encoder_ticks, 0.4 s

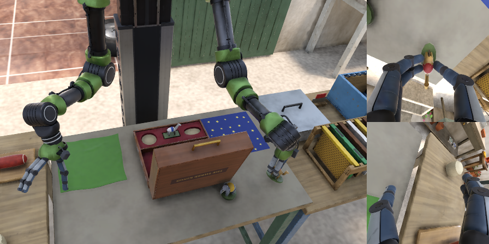R joints 38 -3 110 21 -96 16, 499 -468 114, 68 -36 -64, 26 -70 66, 126, tips 0 -75 146, 12 74 147, -12 74 147. L joints 4 29 68 -39 -107 -75, 624 330 88, 6 1 -100, -44 90 -1, 17, tips 0 18 145, 12 -16 147, -12 -16 147. Torso joints 694. Base. Camera 1124 -291 985, -65 28 -71, 32 94 9
2475,2015,3302,2289,954,2232,126,0,-75,146,12,74,147,-12,74,147,2098,2382,2821,1604,832,1190,17,0,18,145,12,-16,147,-12,-16,147,694,0,0,2048

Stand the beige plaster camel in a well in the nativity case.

2475,2015,3301,2289,954,2232,126,0,-75,146,12,74,147,-12,74,147,2106,2216,3100,1602,907,1016,2,0,10,143,12,-9,144,-12,-10,145,694,0,0,2048
